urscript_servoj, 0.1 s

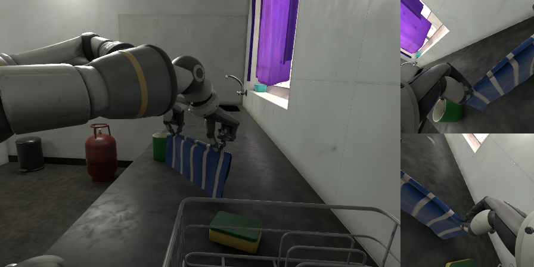R joints 121 -6 -79 47 -106 58 -168, 812 175 969, 5 4 -100, 74 67 6, 0, tips 14 34 103, 15 46 104, 5 38 53, -8 36 47, -18 35 43. L joints -16 125 44 115 65 -77 102, 680 320 967, 5 4 -100, -74 -67 -7, 0, tips 13 -34 102, 14 -46 103, 5 -38 52, -9 -36 47, -18 -35 42. Torso joints 130. Camera 799 -380 1141, -6 97 -24, 100 7 2
servoj([2.1130, -0.1037, -1.3838, 0.8264, -1.8490, 1.0072, -2.9274]) # right
rq_move(255) # right
set_thumb([0.014, 0.034, 0.103]) # right
set_index([0.015, 0.046, 0.104]) # right
set_middle([0.005, 0.038, 0.053]) # right
set_ring([-0.008, 0.036, 0.047]) # right
set_little([-0.018, 0.035, 0.043]) # right
servoj([-0.2866, 2.1747, 0.7642, 2.0137, 1.1293, -1.3376, 1.7778]) # left
rq_move(255) # left
set_thumb([0.013, -0.034, 0.102]) # left
set_index([0.014, -0.046, 0.103]) # left
set_middle([0.005, -0.038, 0.052]) # left
set_ring([-0.009, -0.036, 0.047]) # left
set_little([-0.018, -0.035, 0.042]) # left
set_torso([0.130])

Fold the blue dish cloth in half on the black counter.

servoj([2.0904, -0.0076, -1.4567, 0.9964, -1.8832, 0.9205, -2.8120]) # right
set_thumb([0.014, 0.045, 0.099]) # right
set_index([0.016, 0.035, 0.099]) # right
set_ring([-0.009, 0.035, 0.047]) # right
servoj([-0.3189, 2.1886, 0.7439, 2.0744, 1.0451, -1.3556, 1.8776]) # left
set_thumb([0.014, -0.042, 0.099]) # left
set_index([0.015, -0.039, 0.100]) # left
set_middle([0.005, -0.038, 0.053]) # left
set_torso([0.131])
